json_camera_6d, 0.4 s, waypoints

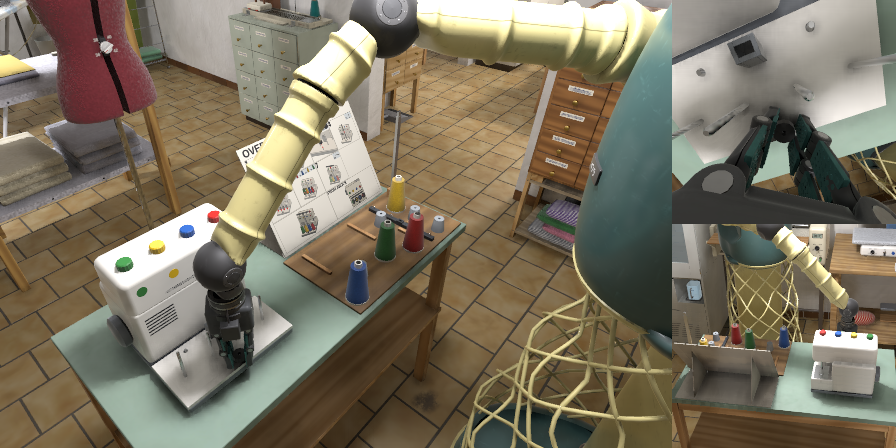R -192 252 892, 0 80 61, 98 -11 14, 24. Camera 794, 0 -79 -61
{"arm": {"position": [-0.192, 0.252, 0.892], "rotation": [-0.180, -0.596, 0.783, 0.984, -0.113, 0.140], "gripper": 0.024}}

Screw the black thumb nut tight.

{"arm": {"position": [-0.192, 0.252, 0.892], "rotation": [-0.152, -0.597, 0.788, 0.988, -0.095, 0.119], "gripper": 0.038}}
